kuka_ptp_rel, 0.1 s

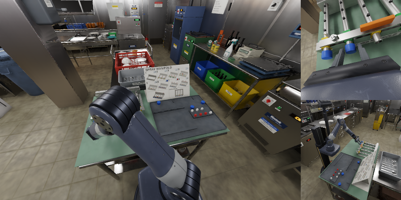R joints -52 44 93 -82 37 119, 500 347 53, 77 0 -64, 0 -100 0, 44. Torso joints 526. Base. Camera 21 137 656, 70 -16 -69, -22 -98 0

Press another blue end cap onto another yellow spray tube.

PTP_REL {A1 -0.06, A2 -0.81, A3 0.13, A4 0.90, A5 0.15, A6 -1.07}
